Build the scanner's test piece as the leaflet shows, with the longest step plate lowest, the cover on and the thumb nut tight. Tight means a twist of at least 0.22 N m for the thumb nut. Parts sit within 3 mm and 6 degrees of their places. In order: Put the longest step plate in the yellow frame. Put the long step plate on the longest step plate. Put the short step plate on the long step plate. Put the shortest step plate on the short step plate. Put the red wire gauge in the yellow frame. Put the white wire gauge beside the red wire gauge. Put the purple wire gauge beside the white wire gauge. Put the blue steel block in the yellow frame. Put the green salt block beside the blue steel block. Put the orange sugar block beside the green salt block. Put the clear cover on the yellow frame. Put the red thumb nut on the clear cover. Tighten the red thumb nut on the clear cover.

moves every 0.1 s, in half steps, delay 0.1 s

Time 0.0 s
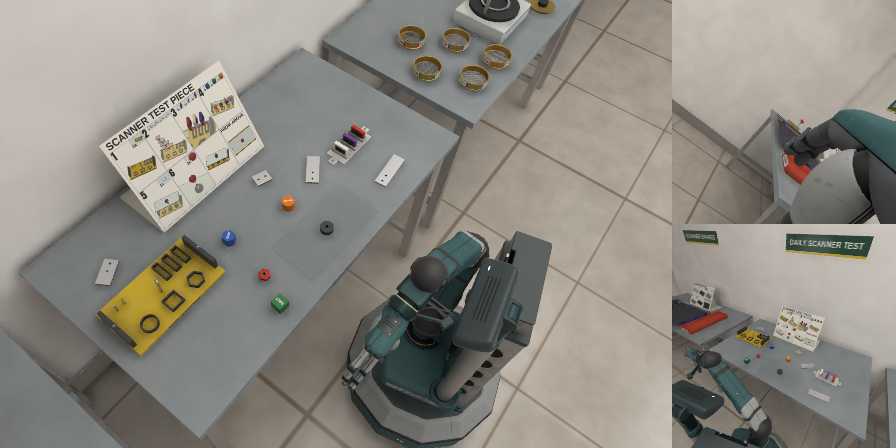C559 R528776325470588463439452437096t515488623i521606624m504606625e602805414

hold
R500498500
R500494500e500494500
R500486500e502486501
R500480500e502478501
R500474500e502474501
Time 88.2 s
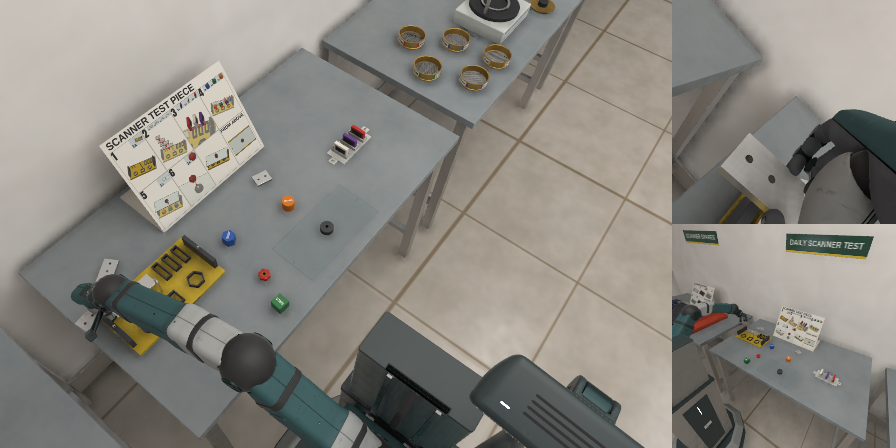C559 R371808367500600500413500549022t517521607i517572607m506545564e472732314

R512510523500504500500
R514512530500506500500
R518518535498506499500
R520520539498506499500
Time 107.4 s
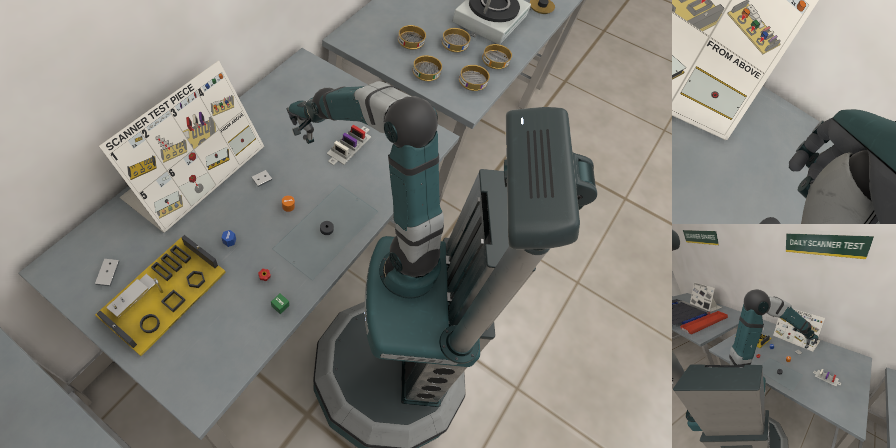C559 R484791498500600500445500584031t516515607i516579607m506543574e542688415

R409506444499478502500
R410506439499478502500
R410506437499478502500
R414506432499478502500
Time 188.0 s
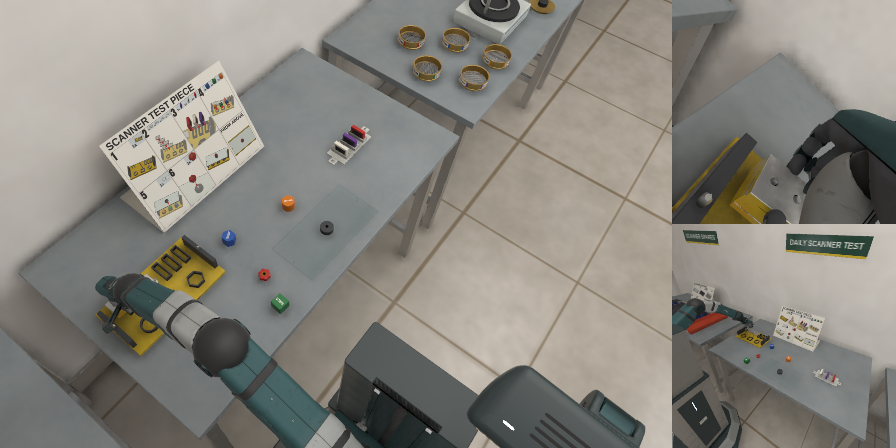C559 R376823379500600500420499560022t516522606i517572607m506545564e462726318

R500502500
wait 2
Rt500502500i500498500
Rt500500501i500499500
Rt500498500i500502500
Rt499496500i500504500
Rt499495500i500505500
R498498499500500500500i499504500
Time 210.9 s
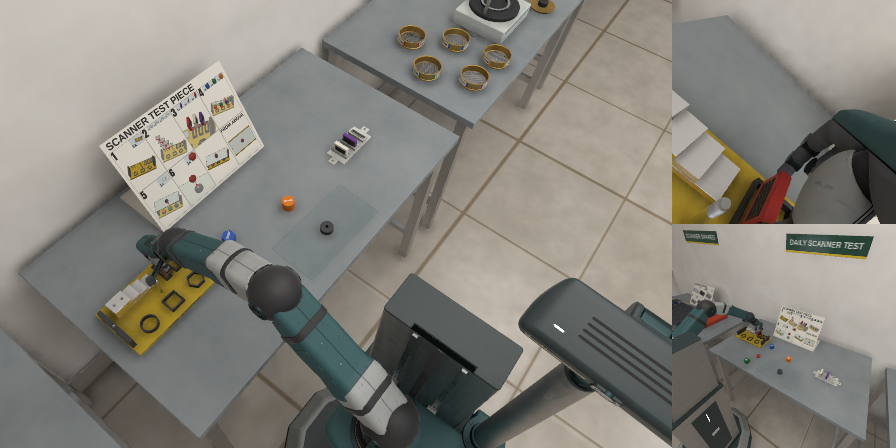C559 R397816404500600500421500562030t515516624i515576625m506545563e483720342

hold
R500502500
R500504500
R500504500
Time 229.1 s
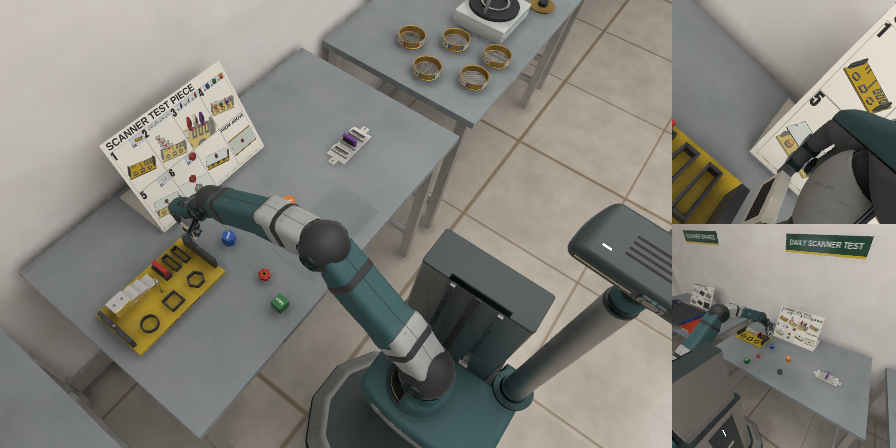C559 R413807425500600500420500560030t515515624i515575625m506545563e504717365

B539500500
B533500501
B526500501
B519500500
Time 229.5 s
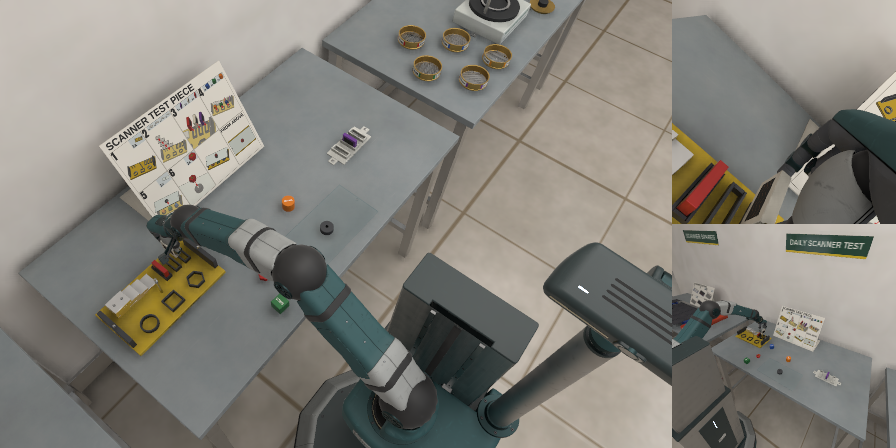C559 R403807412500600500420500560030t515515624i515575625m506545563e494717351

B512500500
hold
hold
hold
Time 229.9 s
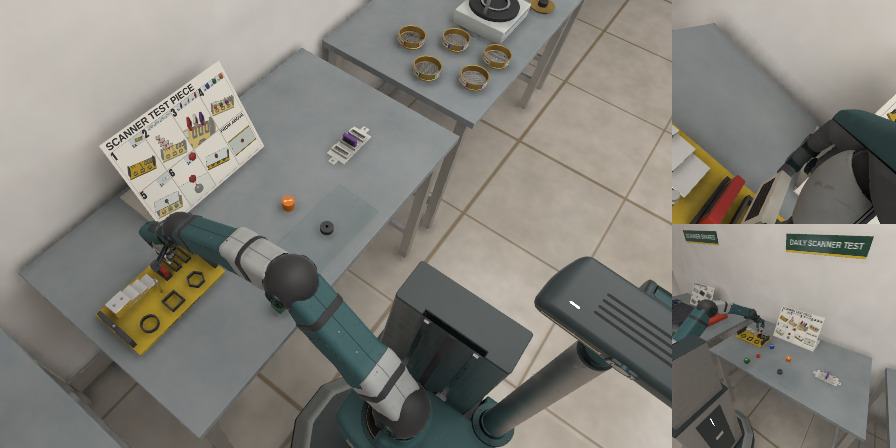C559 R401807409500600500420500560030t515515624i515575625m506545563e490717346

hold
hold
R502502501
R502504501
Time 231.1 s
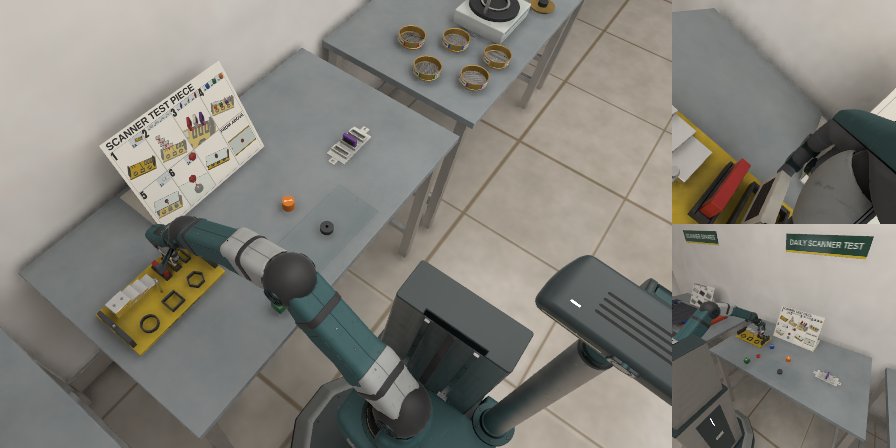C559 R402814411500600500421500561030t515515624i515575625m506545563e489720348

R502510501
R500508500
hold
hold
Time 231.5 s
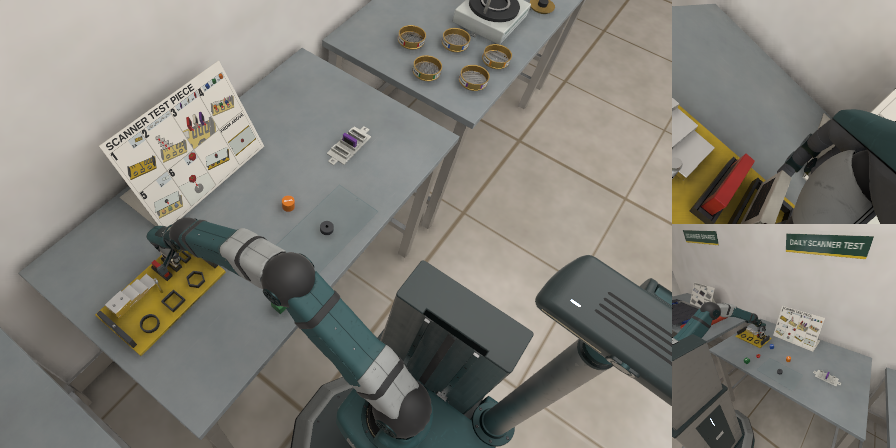C559 R402816411500600500421500561030t515515624i515575625m506545563e489721349

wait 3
R500502500
R500504500
R500504500
R500504500
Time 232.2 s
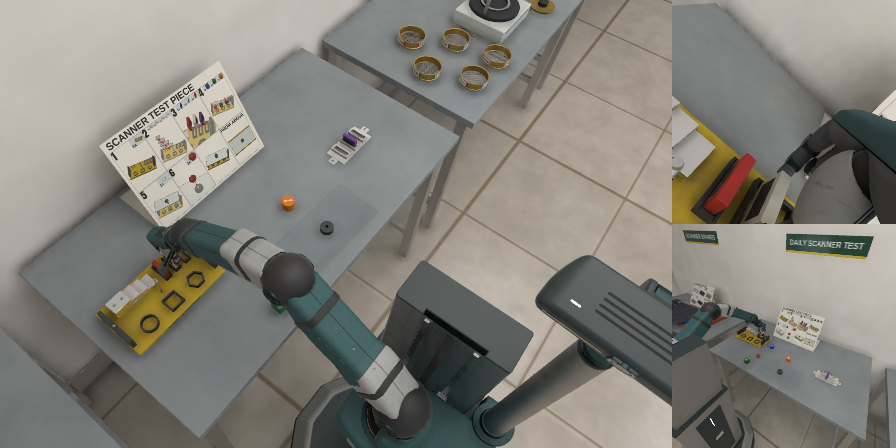C559 R402816411500600500421500561030t515515624i515575625m506545563e488721349

R500504500
R500504500
R500504500
R500504500
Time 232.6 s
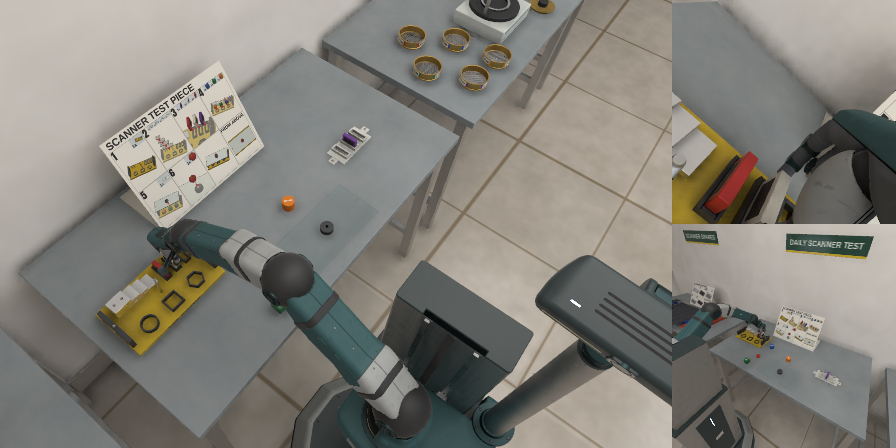C559 R402817411500600500421500561030t515515624i515575625m506545563e488722349

R500506500
R500506500
R500506500
hold
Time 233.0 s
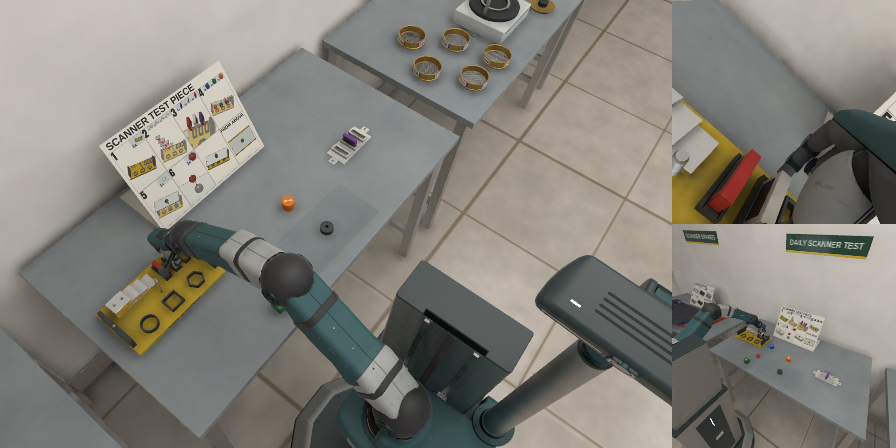C559 R402819411500600500421500561030t515515624i515575625m506545563e488722349

R501502498
R500502500
R500504500
hold
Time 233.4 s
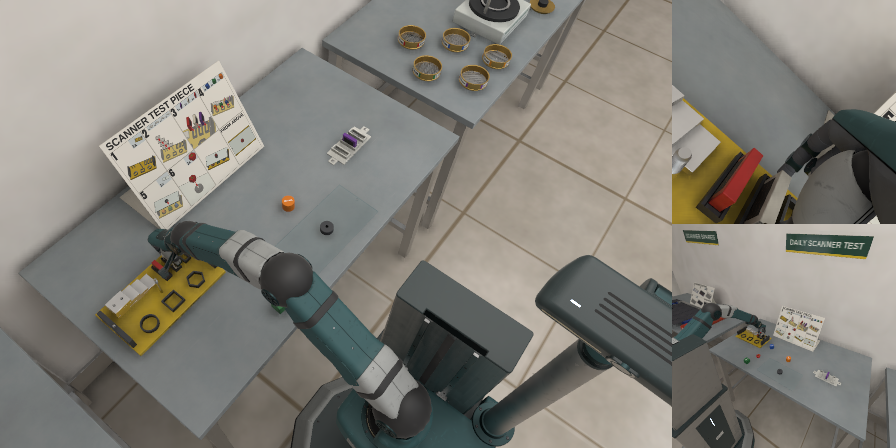C559 R402819411500600500421500561030t515515624i515575625m506545563e488722349

R500502500
hold
R500502500
R500502500
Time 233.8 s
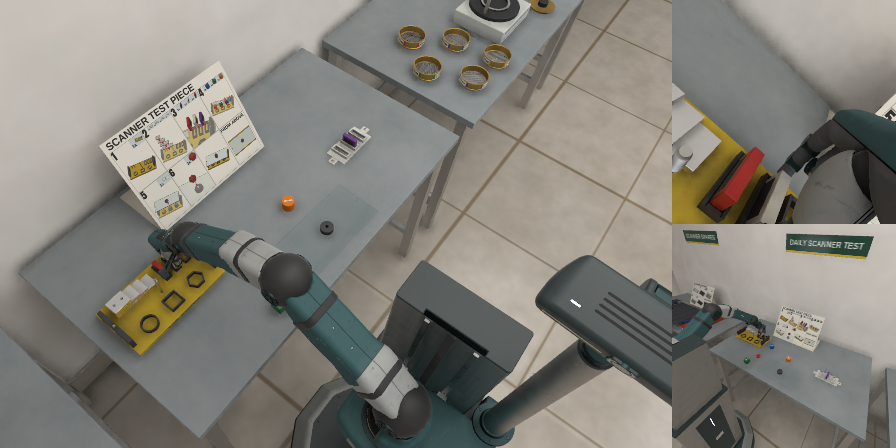C559 R402820411500600500421500561030t515515624i515575625m506545563e487723350

hold
R500502500
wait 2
Rt500506500i500494500
Rt500499500i500499500
Rt500498500i500502500
Rt500496500i500504500
Rt500491500i500511500m500499503
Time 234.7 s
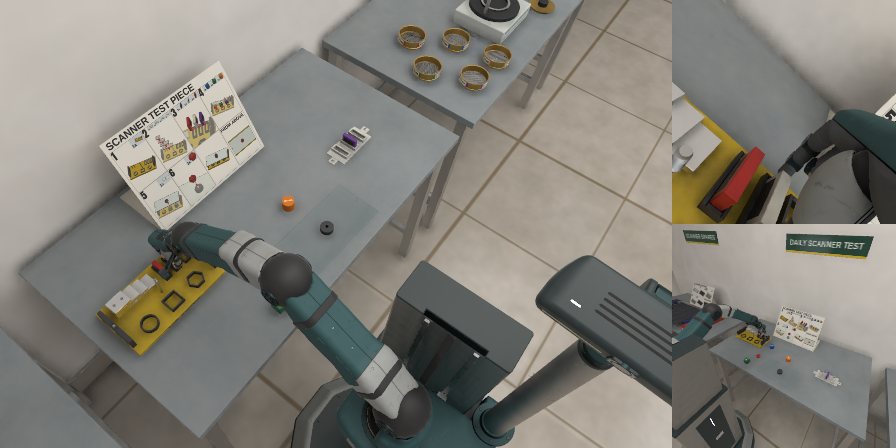C559 R402820411500600500421500561033t514513624i515577625m506545563e487723350

Ri500510500m500500506
Rt500496500i500507500m500498507
Rt501500500i500502500m500500506
R503498500m500500505
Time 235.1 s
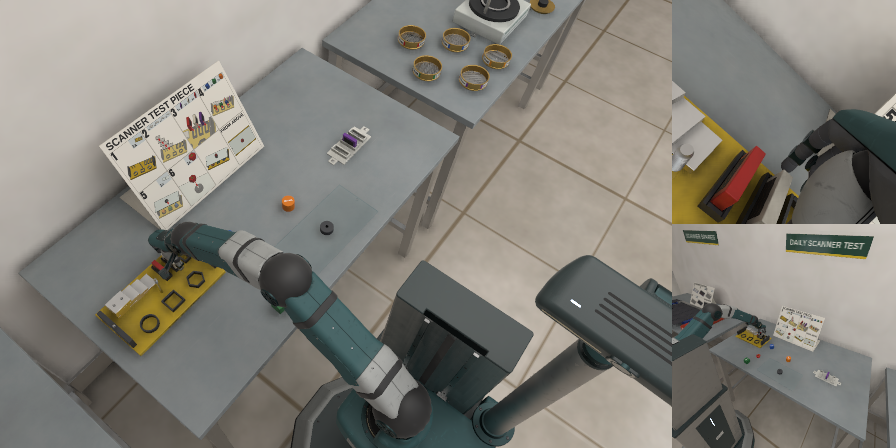C559 R402820411500600500421500561044t514506624i515587626m506543569e487723350

hold
Rm500500503
R500500500
R499492502
R499480502
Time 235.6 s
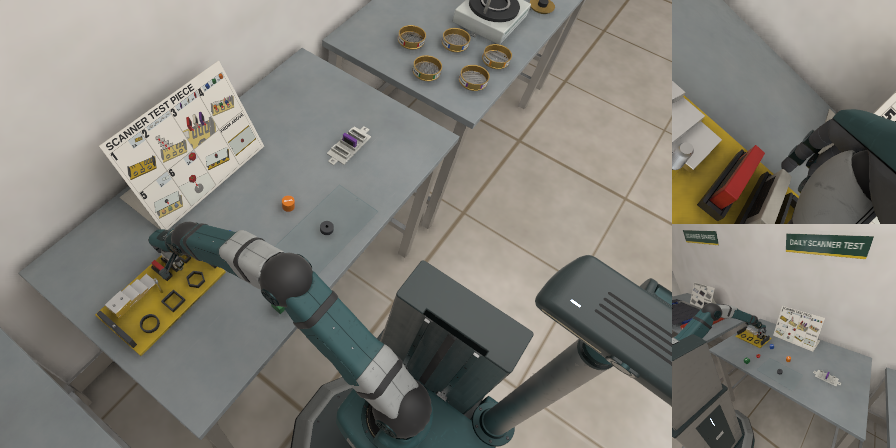C559 R403820411500600500421500561044t515507624i515587626m506543574e488723350

R501466498
R502452494
R518456481
R540476463498500499500
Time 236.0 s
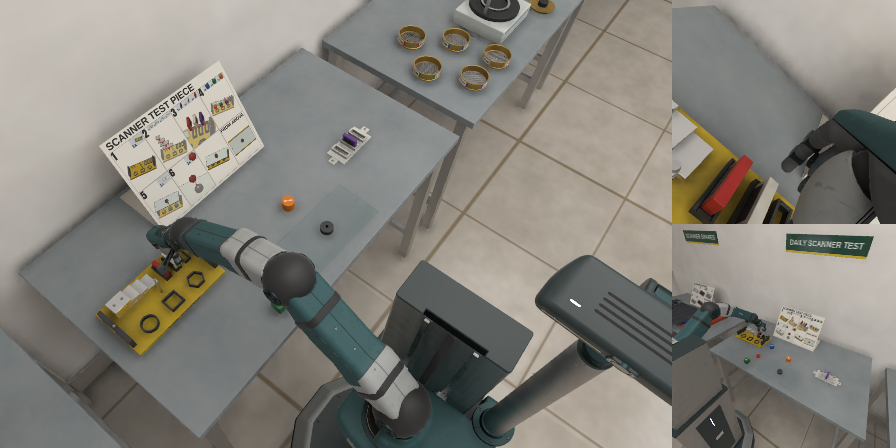C559 R403813411500600500421500561044t515507624i515587626m506543574e489719348

R554492453
R557500449
R557504449
R555504449
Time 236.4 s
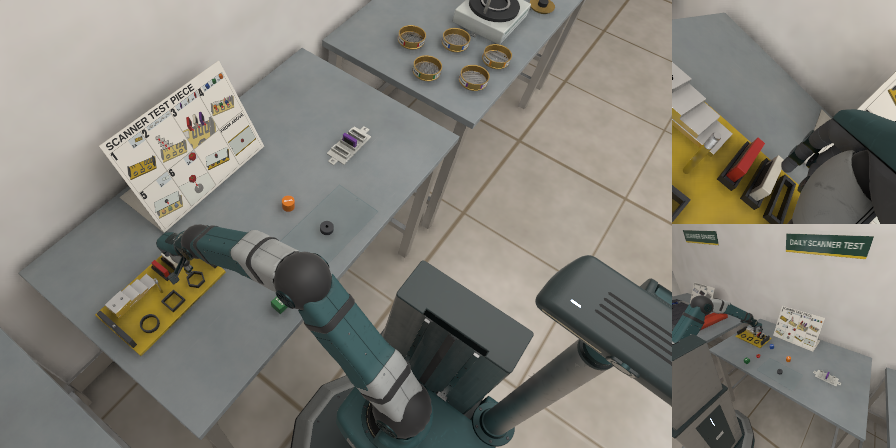C559 R413810402500600500421500561043t515507624i515587626m506543574e496709342

R545502457
R533500470
R520500482
hold
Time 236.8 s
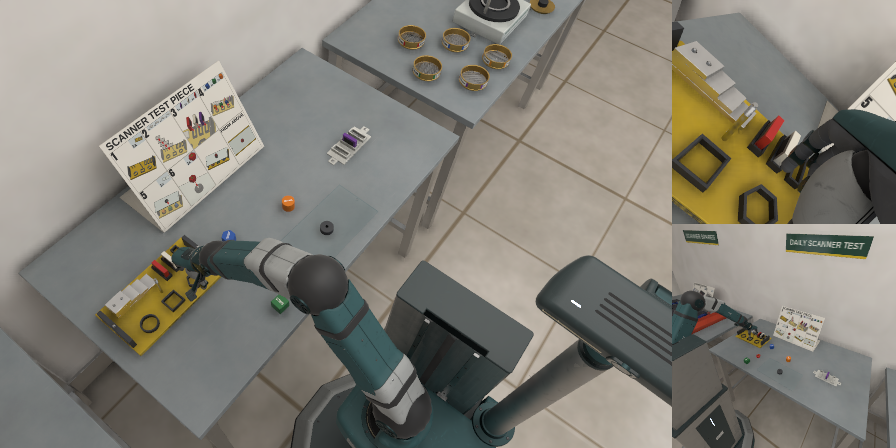C559 R423811393500600500421500561043t515507624i515587626m506543574e502702337

R501500498
R500500500500500500500
hold
hold
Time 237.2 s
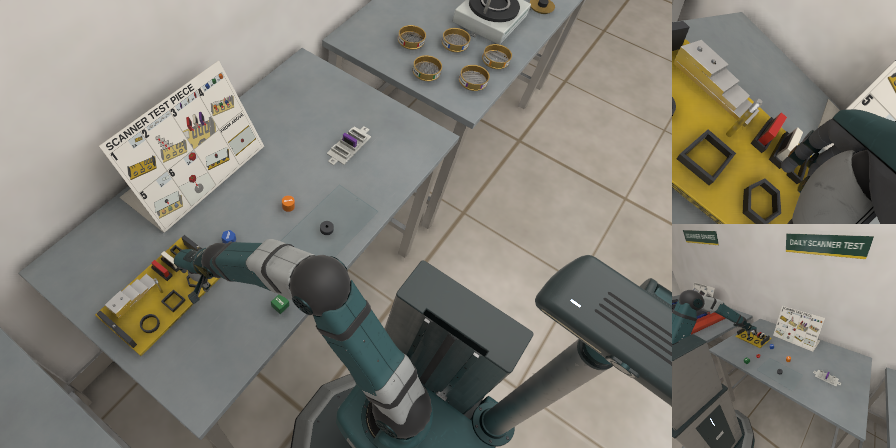C559 R424811392500600500421500561043t515507624i515587626m506543574e503701337

B499500500
B494500500
B487500500
B480500500
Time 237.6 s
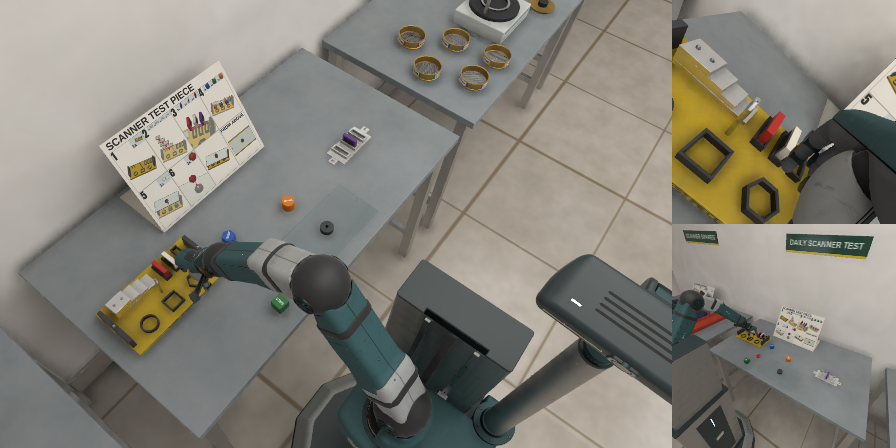C559 R425811393500600500421500561043t515507624i515587626m506543574e503701338

B473500500
B467500500
B461500500
B455500500
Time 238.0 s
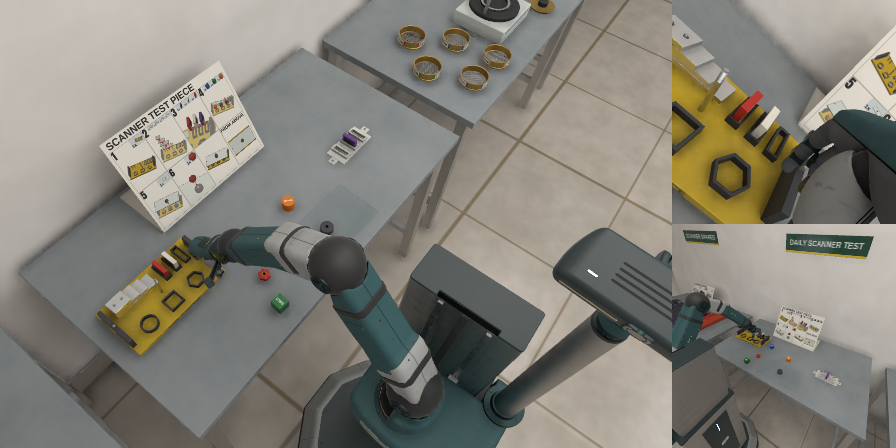C559 R432811403500600500421500561043t515507624i515587626m506543574e510701346

B449500499
B444500499
B440500500
B436500500
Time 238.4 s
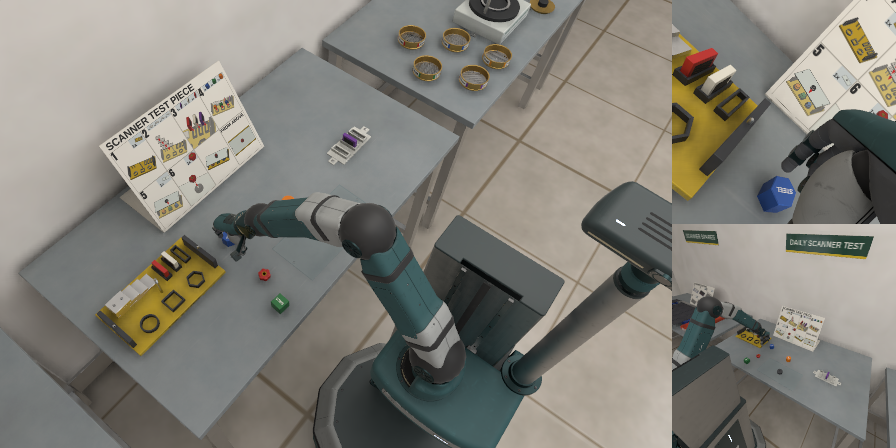C559 R446811421500600500421500561043t515507624i515587626m506543574e523701364

B433500499
B431500499
B429500500
B427500500
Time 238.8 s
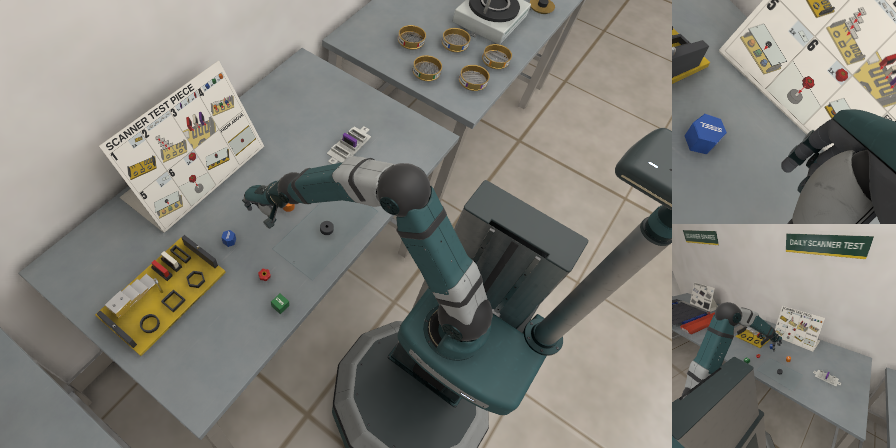C559 R464811445500600500421500561043t515507624i515587626m506543574e540701386

B426500499
B427500499
B428500500
B429500500
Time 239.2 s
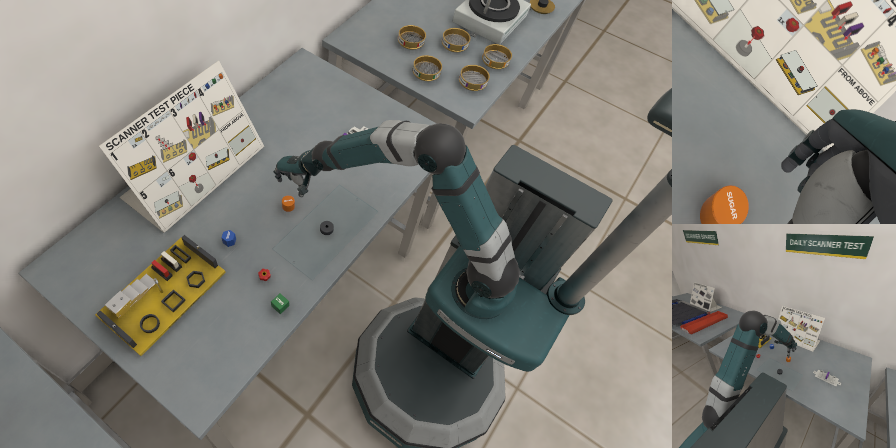C559 R483811470500600499421500561043t515507624i515587626m506543574e559701412

B431500499
B433500499
B437500500
B440500500
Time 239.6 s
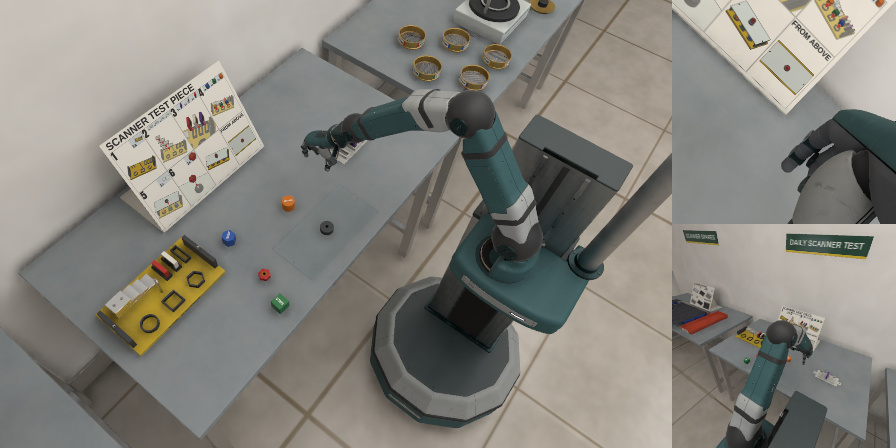C559 R501811494500600500421500561043t515507624i515587626m506543574e577701435

B445500499
B450500499
B455500500
B461500500
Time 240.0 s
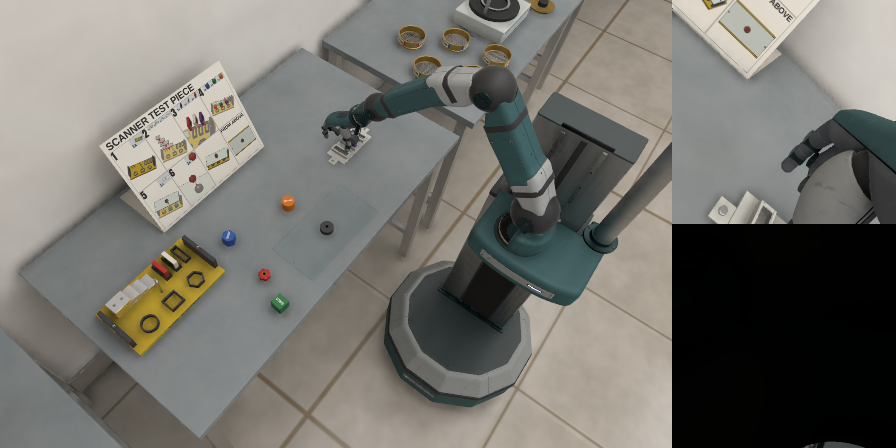C559 R515811512500600499421500561043t515507624i515587626m506543574e592701455

B467500500
B474500500
B480500500
B488500500
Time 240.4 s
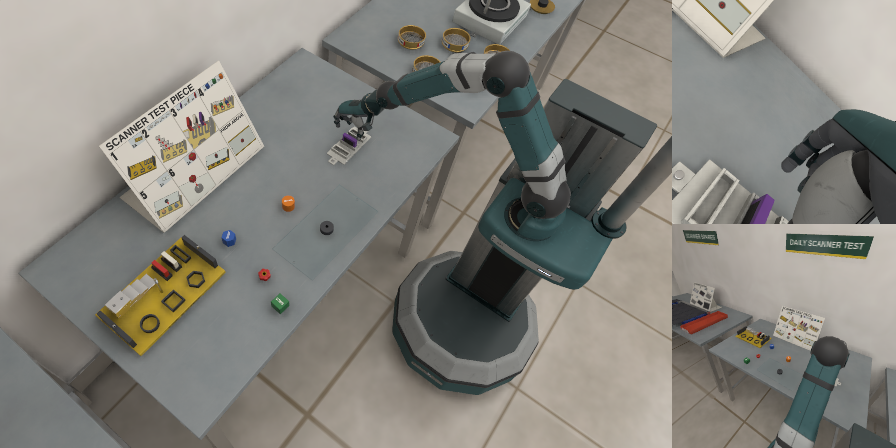C559 R523811523500600499421500561043t515507624i515587626m506543574e601701466

B494500500
hold
hold
R500502500
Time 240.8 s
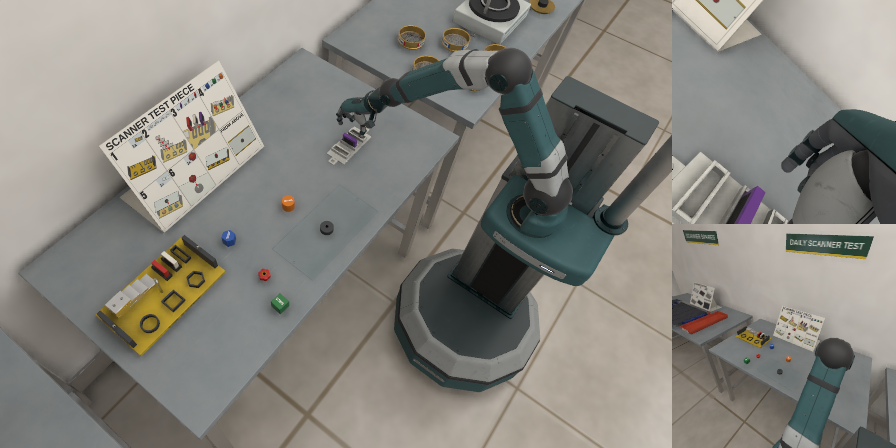C559 R525811525500600500421500561043t515507624i515587626m506543574e603701469

R500506500
R500512500
R500516500
R502518501
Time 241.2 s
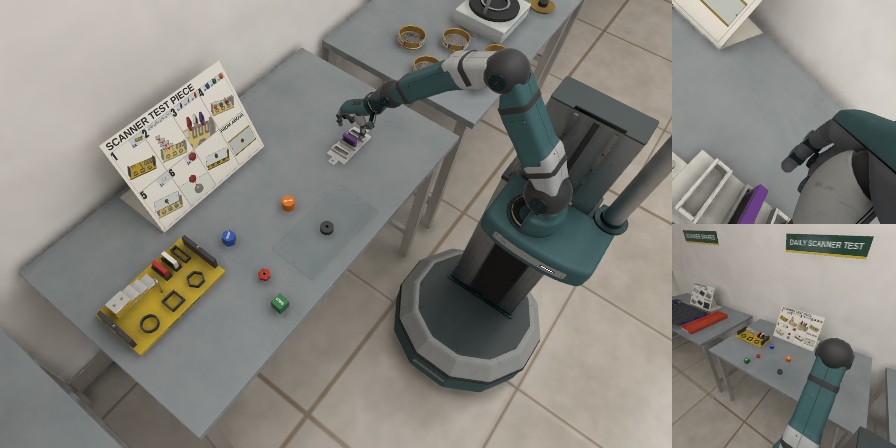C559 R525813525500600499421500561043t515507624i515587626m506543574e602702469

R503518500
R503516500
R500510500
hold
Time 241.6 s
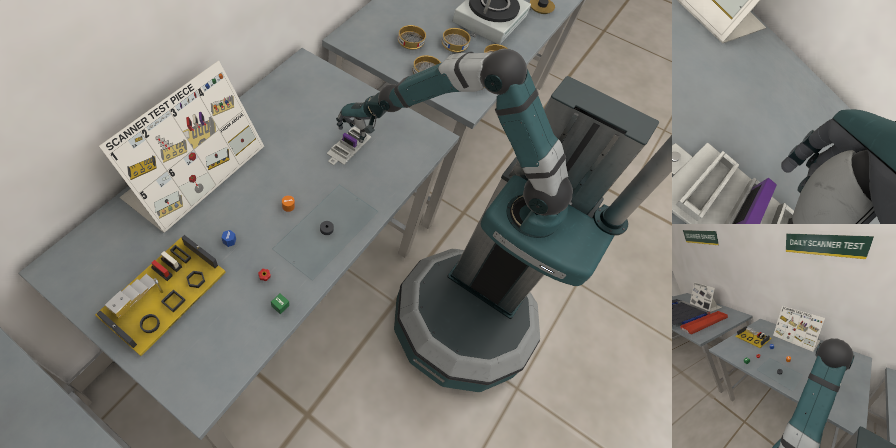C559 R525816525500600500421500562043t515507624i515587626m506543574e601703471

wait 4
R502500501
hold
hold
hold
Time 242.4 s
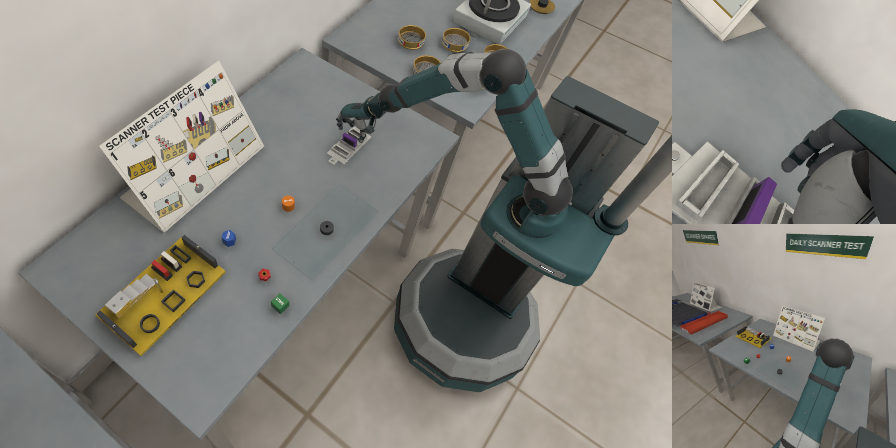C559 R525816525500600500421500562043t515507624i515587626m506543574e601703471

R499502502
R499506502
R500514500
R498518499
R498520499
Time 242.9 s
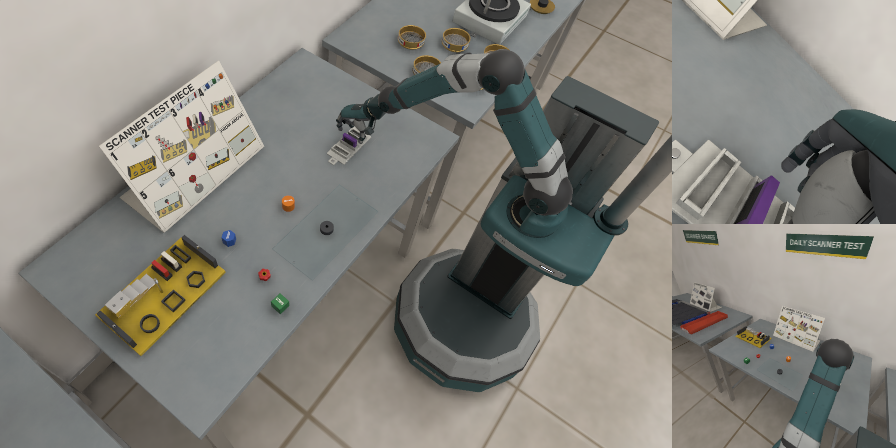C559 R525818525500600500421500562043t515507624i515587626m506543574e600704471

R500518500
R503514500
R503510500
hold
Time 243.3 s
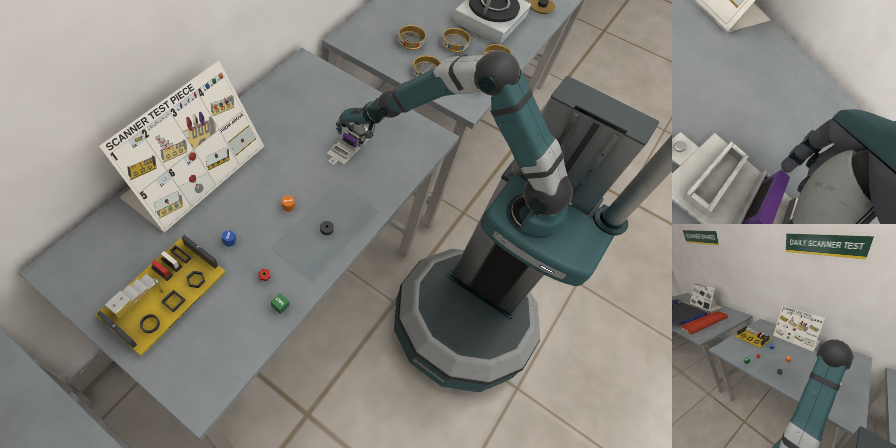C559 R525822525500600500421500562043t515507624i515587626m506543574e599706473

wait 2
Rt500505500i500496500
hold
Rt500505500i500496500
Rt500504500i500496500
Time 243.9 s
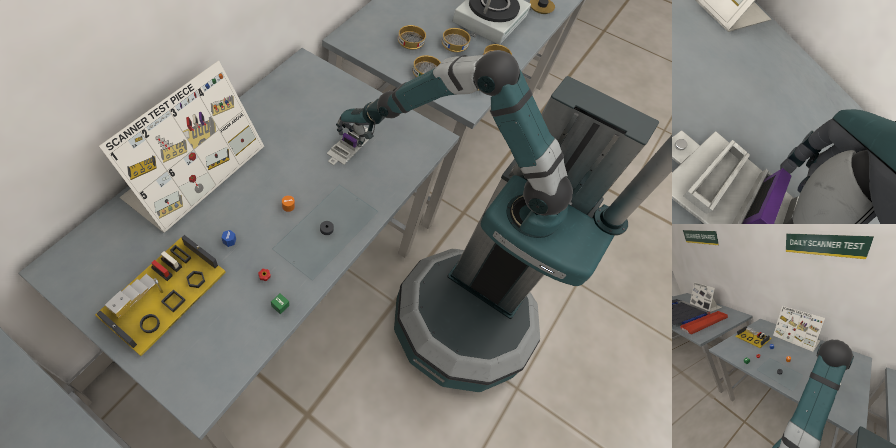C559 R525822525500600500421500562038t515511624i515584626m506543574e598706473

Rt499504500i500495500
Rt500504500
Rt500503500i500495500
Rt500504500i500495500
